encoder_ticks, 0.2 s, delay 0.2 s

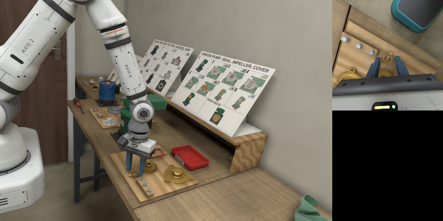R joints 16 28 129 0 24 -53, 445 -113 814, -1 0 -100, -59 80 0, 38. Torso joints 455. Camera 137 -709 1292, 52 78 -35, 85 -51 14
2234,2364,3513,2045,2319,1450,38,455

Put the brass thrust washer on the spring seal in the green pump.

2234,2375,3514,2045,2305,1451,20,455
